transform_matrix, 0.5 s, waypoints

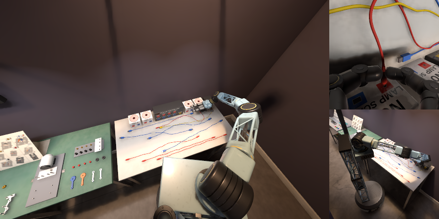R 831 -108 933, -11 52 -84, -27 80 53, 3, tips 0 -15 156, 30 122 159, 0 12 159, -30 124 157. Base. Head 6 53. Camera 15 211 1992, 60 6 -80, 10 -100 0
matrix: -0.955 -0.273 -0.113 0.831 -0.291 0.800 0.524 -0.108 -0.052 0.534 -0.844 0.933; gripper: 0.003; thumb: 0.000 -0.015 0.156; index: 0.030 0.122 0.159; middle: 0.000 0.012 0.159; ring: -0.030 0.124 0.157
base: 0.000 0.000 0.000
head: 0.098 0.921

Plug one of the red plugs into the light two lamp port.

matrix: -0.955 -0.278 -0.105 0.840 -0.291 0.801 0.524 -0.103 -0.061 0.531 -0.845 0.934; gripper: 0.000; thumb: 0.000 0.000 0.147; index: 0.030 0.126 0.155; middle: 0.000 -0.015 0.141; ring: -0.030 0.126 0.156
